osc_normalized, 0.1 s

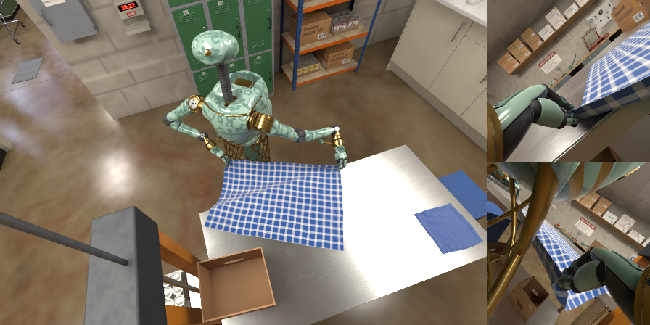R 171 -8 24, 8 48 -87, 44 77 46, 0, tips 13 33 105, 19 40 105, 4 39 106. L -43 566 24, 41 22 -88, -64 -62 -46, 0, tips 13 -35 105, 19 -44 106, 3 -38 105. Camera 722 527 1122, -44 -34 -83, -46 88 -11

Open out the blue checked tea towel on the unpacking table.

[0.036, 0.009, 0.031, -0.015, 0.014, 0.002, 1.00, 0.000, 0.000, 0.000, 0.000, 0.000, 0.000, 0.000, 0.000, 0.000, 0.038, 0.010, 0.032, -0.004, -0.017, 0.000, 1.00, 0.000, 0.000, 0.000, 0.000, 0.000, 0.000, 0.000, 0.000, 0.000]
